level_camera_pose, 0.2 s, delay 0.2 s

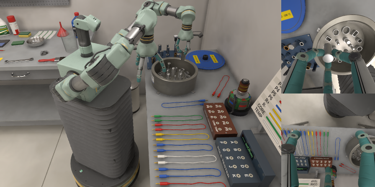R 16 544 853, 0 100 0, 45 0 89, 142, tips 0 -82 147, 71 41 147, -71 41 147. L 263 657 1249, -1 100 1, 32 1 -95, 21, tips 0 19 146, 17 -9 146, -16 -9 146. Base. Camera 1707, -2 63 78, 100 2 0
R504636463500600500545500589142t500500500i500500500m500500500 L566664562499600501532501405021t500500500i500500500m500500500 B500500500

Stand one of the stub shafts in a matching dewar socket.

L572668542501600500528500404007t500483491i480511488m523514485
